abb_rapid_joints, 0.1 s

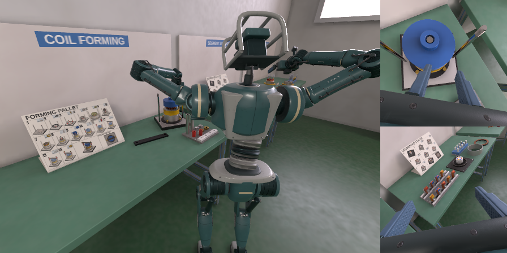R joints 33 138 -4 133 -78 34 48, 402 -321 445, 89 1 -46, 1 -100 0, 110. L joints -30 119 31 114 -94 54 54, 508 342 243, 55 4 -83, 10 -99 3, 44. Torso joints 365. Base. Camera -742 276 599, 90 -3 -43, -2 -100 2
T_ROB_R: MoveAbsJ [33.2,137.6,-3.9,133.3,-78.4,34.3,48.3], vmax, fine, tool0;
T_ROB_R: g_MoveTo 110.0;
T_ROB_L: MoveAbsJ [-29.7,119.1,30.7,113.8,-93.8,54.0,53.8], vmax, fine, tool0;
T_ROB_L: g_MoveTo 44.0;
Set_torso [364.8];
Set_base [0.0,0.0,0.0];

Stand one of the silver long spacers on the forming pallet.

T_ROB_R: MoveAbsJ [33.2,137.6,-3.9,133.3,-78.5,34.2,48.4], vmax, fine, tool0;
T_ROB_L: MoveAbsJ [-25.4,111.1,29.3,120.2,-92.7,52.8,40.3], vmax, fine, tool0;
T_ROB_L: g_MoveTo 40.7;
